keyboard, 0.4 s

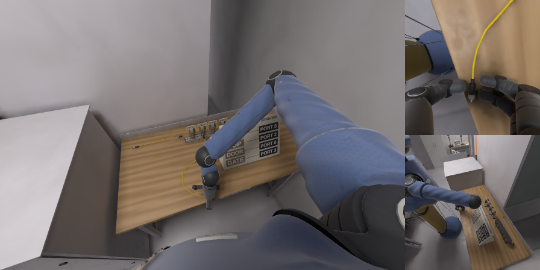R 34 845 281, 0 100 0, 3 0 100, 24, tips 0 -24 158, 15 22 160, -15 22 160. Base. Head -15 48. Camera 849, 0 75 66, 100 0 0

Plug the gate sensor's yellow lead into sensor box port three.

> f3
